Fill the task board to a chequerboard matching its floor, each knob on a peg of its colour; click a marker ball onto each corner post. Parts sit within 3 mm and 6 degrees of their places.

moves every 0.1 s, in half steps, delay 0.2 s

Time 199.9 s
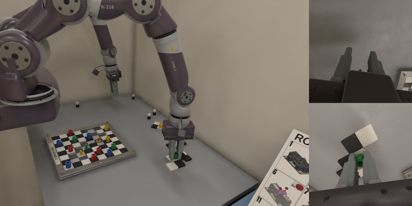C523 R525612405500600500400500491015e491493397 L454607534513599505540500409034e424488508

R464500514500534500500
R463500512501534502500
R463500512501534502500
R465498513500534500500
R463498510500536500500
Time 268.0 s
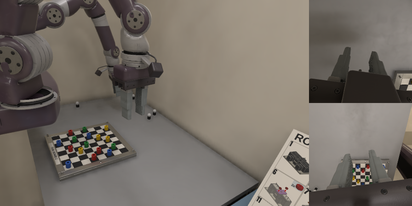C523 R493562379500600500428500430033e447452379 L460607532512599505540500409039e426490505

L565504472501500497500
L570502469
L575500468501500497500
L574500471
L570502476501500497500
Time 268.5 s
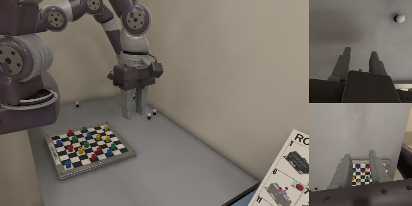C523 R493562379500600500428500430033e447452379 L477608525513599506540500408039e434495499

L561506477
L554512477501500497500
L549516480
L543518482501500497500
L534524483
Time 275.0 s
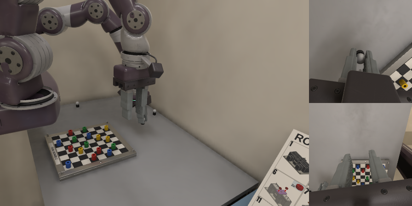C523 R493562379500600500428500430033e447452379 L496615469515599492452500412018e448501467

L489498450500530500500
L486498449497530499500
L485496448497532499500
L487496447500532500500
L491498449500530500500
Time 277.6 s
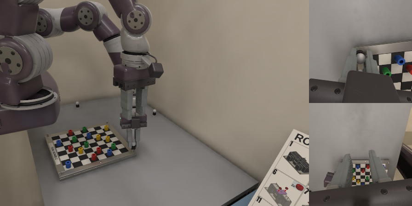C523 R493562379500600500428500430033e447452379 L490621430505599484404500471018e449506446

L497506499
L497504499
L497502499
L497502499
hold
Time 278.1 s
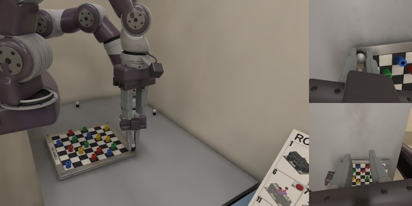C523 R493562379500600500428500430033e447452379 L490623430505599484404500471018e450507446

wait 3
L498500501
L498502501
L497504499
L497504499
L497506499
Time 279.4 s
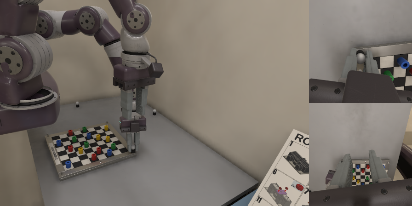C523 R493562379500600500428500430033e447452379 L490625430504599484404500471018e450509446

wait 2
L499504498
hold
L500502500
L500500500
L500496500
L499494498
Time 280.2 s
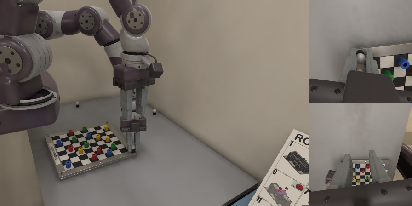C523 R493562379500600500428500430033e448452379 L490625430504599484404499471018e450509446

hold
hold
hold
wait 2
L499492498
hold
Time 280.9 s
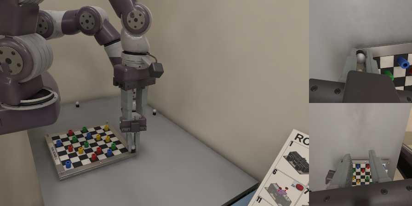C523 R493562379500600500428500430033e447452379 L490625430504599484404499471018e450509446

L498494501
L498496501
L498496501
hold
hold
hold
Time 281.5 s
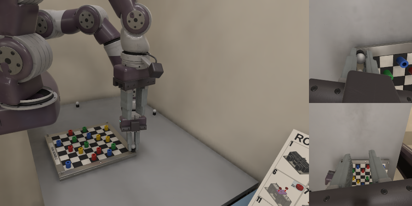C523 R493562379500600500428500430033e447452379 L490624430505599484404500471018e450508446

L498496501
L498492501
L498490501
L499492498
L497492499
L498492501
L498494501
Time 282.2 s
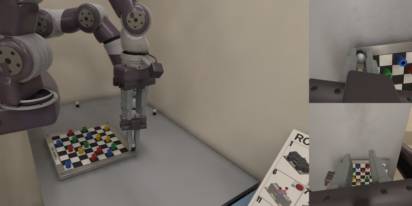C523 R493562379500600500428500430033e447452379 L490623430505599484404500471018e450507446

L497496499
hold
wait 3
L497500502
L497502502
L497504502
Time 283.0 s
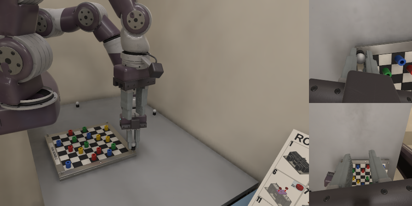C523 R493562379500600500428500430033e447452379 L490622430505599484404500471018e449506446

L496506501
L497506499
hold
L498500501
hold
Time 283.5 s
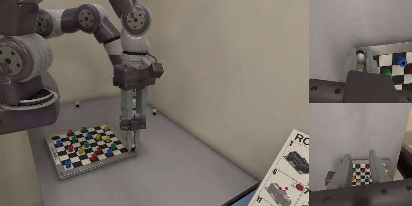C523 R493562379500600500428500430033e447452379 L490623430505599484404500471018e450508446

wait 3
L496500501
L496502501
L497502499
L497504499
L498504501
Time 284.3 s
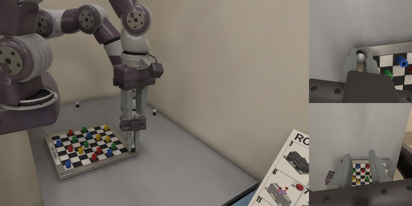C523 R493562379500600500428500430033e447452379 L490624430505599484404500471018e450508446

L498504501
L498504501
L498504501
L498506501
L496508501
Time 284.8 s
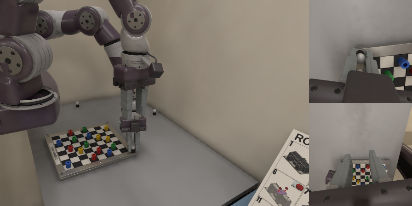C523 R493562379500600500428500430033e447452379 L490625430505599483404500471018e450509446

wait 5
L496506501
L497504502
L498502501
L497498499
L496496501
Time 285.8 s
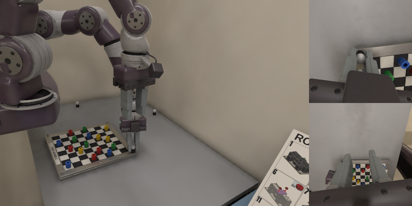C523 R493562379500600500428500430033e447452379 L490625430504599483404500471018e450509446

hold
L497494499
hold
hold
hold
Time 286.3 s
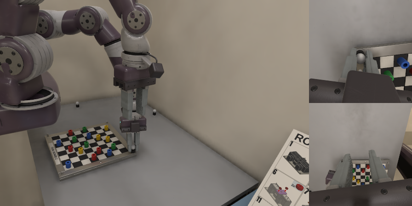C523 R493562379500600500428500430033e447452379 L490625430505599484404500471018e450509446

L497494499500500500522
hold
hold
hold
R498498501
hold
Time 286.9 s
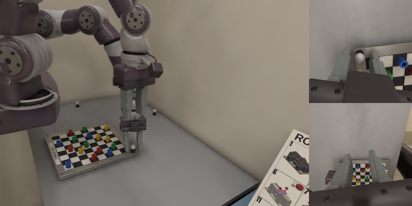C523 R493562379500600500428500430033e447452379 L490624430504599484404499471040e450509446

hold
hold
Re512492500 L497492502
L497484502
L500472500
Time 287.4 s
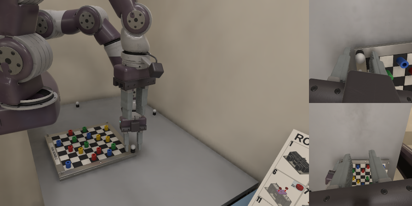C523 R493562379500600500428500430033e448451379 L490624430504599484404499471040e450508446

L500462500
L500456512500494500500
L502458525499488498500
L507468543497478499500
L511478557497470499500
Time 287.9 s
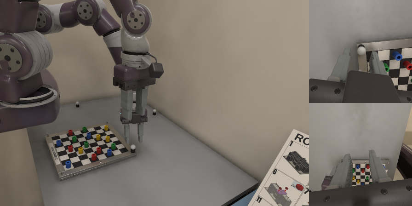C523 R493562379500600500428500430033e449450379 L490614433506598483406500467040e448500448

L512488566497466499500
L514494569499466498500
L516496568499464498500
L515496567499464498500
L512498569499464498500
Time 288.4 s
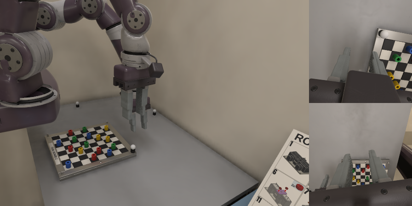C523 R493562379500600500428500430033e449450379 L495611451512598484421500439040e448497459

L510500570499464498500
L511500572499464498500
L513500571499466496500
L514500569499466496500
L512500569501464497500
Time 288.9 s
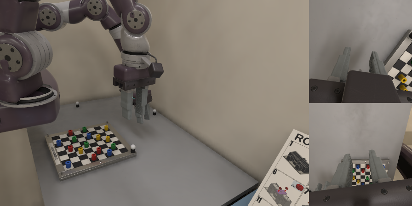C523 R493562379500600500428500430033e449450379 L499611471519597487447499415040e447499471

L512498569501464497500
L512496569501464497500
L513496571499464496500
L513498571499464496500
L514498569501464497500
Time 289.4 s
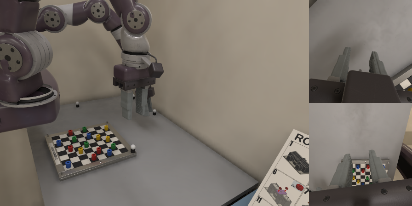C523 R493562379500600500428500430033e449450379 L503611490525597494479499402040e446502480

L514498569501464497500
L513498568501466497500
L515496564502468496500
L513498561502470496500
L510500556501472497500
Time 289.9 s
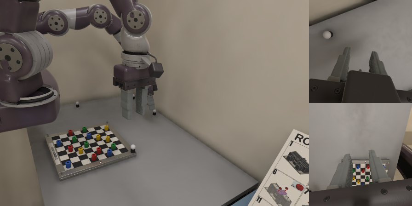C523 R493562379500600500428500430033e449450379 L508611509528596503512499401040e445508488

L511504550501474497500
L511508546503476498500
L507512541503478498500
L504516536501482497500
L501520528501486497500
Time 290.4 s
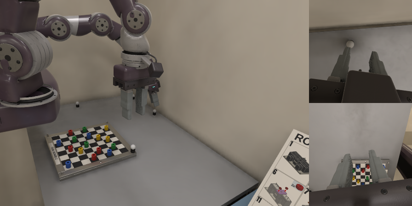C523 R493562379500600500428500430033e449450379 L511613523528596511537500407040e445516492

L500522522502488499500
L499522513
L498520504502498499500
L497512499
L497506499
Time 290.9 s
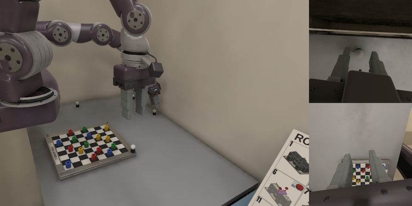C523 R493562379500600500428500430033e448450379 L512619528527595513545500410040e445524494

L497502499
hold
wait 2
L497500499
L498504501
L498508501
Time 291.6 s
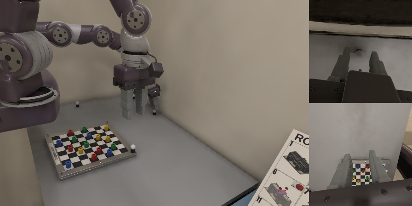C523 R493562379500600500428500430033e449450379 L511621528527595514545500411040e445526494

L497510499
L496514498
L494516499
L494518499
L497518499
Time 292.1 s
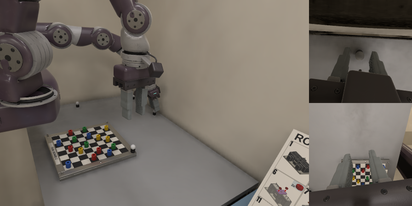C523 R493562379500600500428500430033e449450379 L511624528527595514545500411040e445530494

L499516498
L497512499
L497506499
L497504499
hold
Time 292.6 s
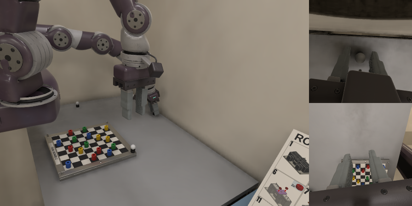C523 R493562379500600500428500430033e449450379 L511629528527595514545500411040e444534494

hold
hold
L497498499500500500460
hold
hold
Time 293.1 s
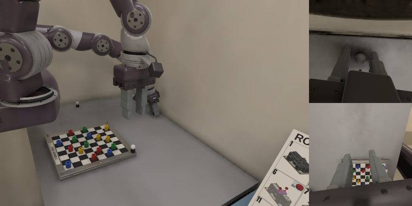C523 R493562379500600500428500430033e449450379 L511630528527595514545500411037e444535494

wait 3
L498494501
L498488501
L496480501
L493474497
L491468494500496500500
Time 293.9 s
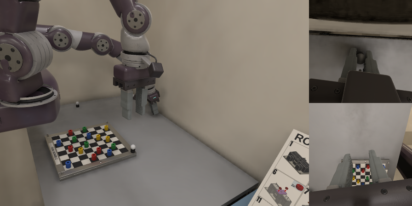C523 R493562379500600500428500430033e449450379 L511629528527595514545500411018e445534494

L486464490500492500500
L479464485500486500500
L469470482498480501500
L464474478498476501500
L459480474501472502500
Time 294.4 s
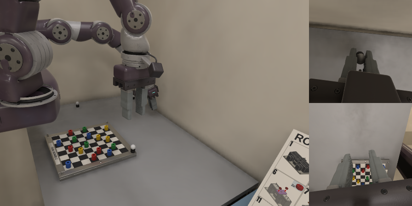C523 R493562379500600500428500430033e449450379 L508621526527595516550500414018e445521493

L454486470501470502500
L453490468498470501500
L454494470498470501500
L454498470500470500500
L453500468500470500500
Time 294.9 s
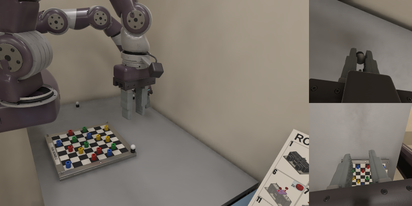C523 R493562379500600500428500430033e449450379 L497616519522595522571500430018e444507488

Re500502500 L455498467499470503500e503478479
L455498467499470503500
L457498466500468500500
L457498471500468500500
L454498470500470500500
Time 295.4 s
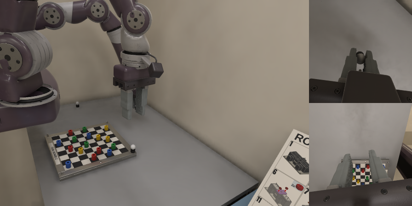C523 R493562379500600500428500430033e448451379 L484615509514595527589500455018e444500481

L451498470500470500500
L449500469500470500500
L450502468498470501500
L455504467498470501500
L454504470500470500500
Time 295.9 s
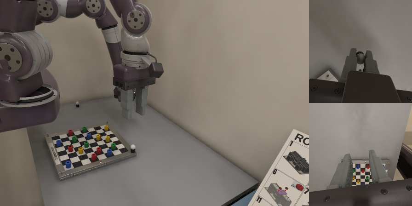C523 R493562379500600500428500430033e448451379 L472615501506595531599500483018e442496475

L451504472500470500500
L454504473498472501500
L456504473498474501500
L463504476500478500500
L468504480500480500500
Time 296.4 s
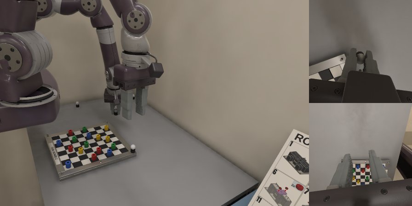C523 R493562379500600500428500430033e449451379 L460617492497595530599500511018e441496470

Re500502500 L474504481500484500500e508502490
L477508484500486500500
L485512491
L491516497498496501500
L492512498
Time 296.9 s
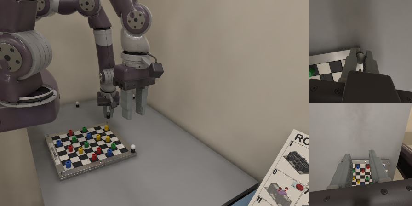C523 R493562379500600500428500430033e448451379 L453619487492595530596500527018e442497467

L496506501
Re501500502 L497502499e492506498
L497500499
hold
hold
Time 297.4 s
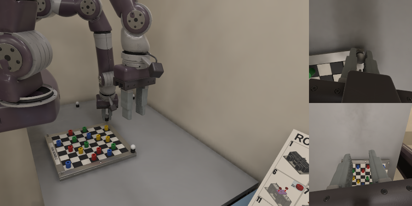C523 R493562379500600500428500430033e448451379 L452621487491595529596500528018e441499467

hold
L498500501
L498502501
L498502501
L498504501
L500506500
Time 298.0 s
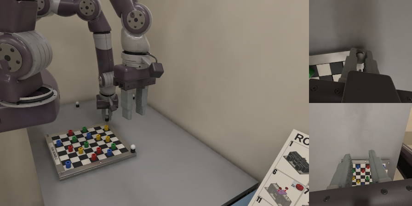C523 R493562379500600500428500430033e448451379 L452622487491595529596500528018e441500467

L497506499
hold
hold
hold
hold
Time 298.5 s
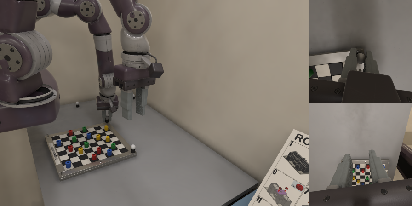C523 R493562379500600500428500430033e448451379 L452623487491595529596500528018e442501467

L496500501
hold
L498502501
L498504501
Re502500499 L496504501e492508498
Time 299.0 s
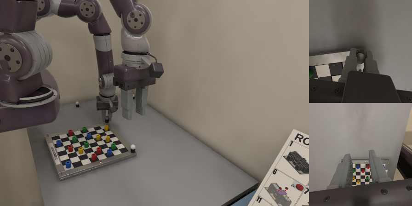C523 R493562379500600500428500430033e448451379 L452623487491595529596500528018e442501467

L497504502502500499500e489508498
L497504502
L497504502
L497504502
L497506502
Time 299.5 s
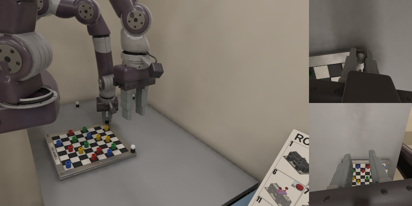C523 R493562379500600500428500430033e448451379 L452625487491595530596500528018e440503467

L497506502
L498508501
hold
L497510502
hold
hold
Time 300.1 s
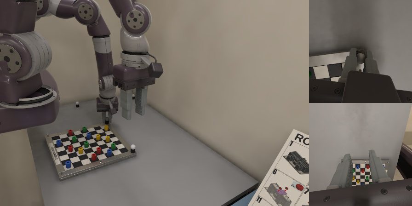C523 R493562379500600500428500430033e448451379 L452625487491595530596500528018e441503467

hold
L497508502
hold
L498504501
L498502501
L498500501
hold
L498498501
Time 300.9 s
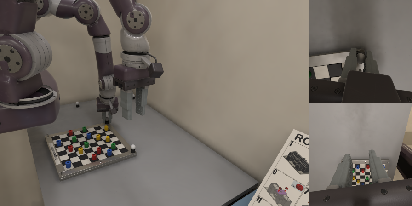C523 R493562379500600500428500430033e448451379 L452625487491595530596500528018e441503467

L498496501
L498494501
hold
hold
L498498501
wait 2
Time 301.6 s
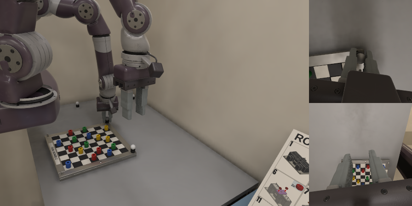C523 R493562379500600500428500430033e448451379 L452624487491595530596500528018e440502467

L498496501
L498494501
L498492501
L497490502
L497488502
L498488501
